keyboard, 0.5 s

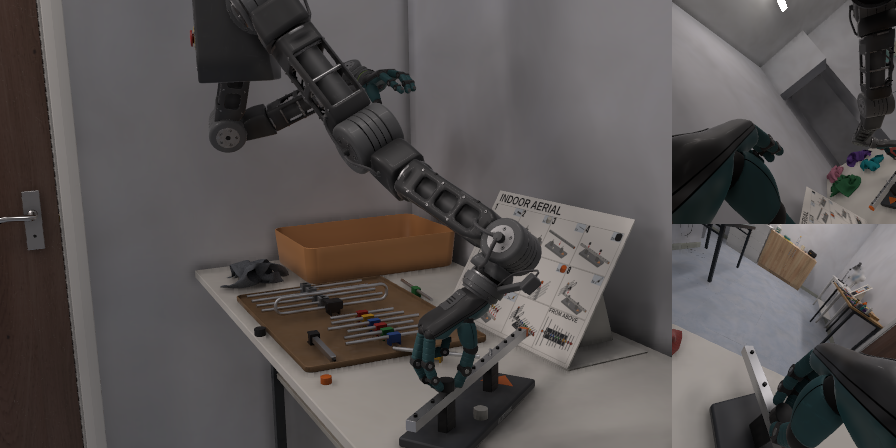R 147 482 1175, -2 100 -2, -98 -2 -17, 18, tips 14 30 124, 23 61 125, 7 64 125, -10 40 64. L 130 120 1973, 34 71 -62, -34 70 62, 96, tips 15 12 123, 21 -106 124, 4 -106 125, -13 -107 122. Base. Camera 579, -1 20 98, 100 4 0

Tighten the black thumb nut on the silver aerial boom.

R> r1 x15 thumb -1 -7 2 index 1 2 1 middle 0 3 1 ring 0 0 -1
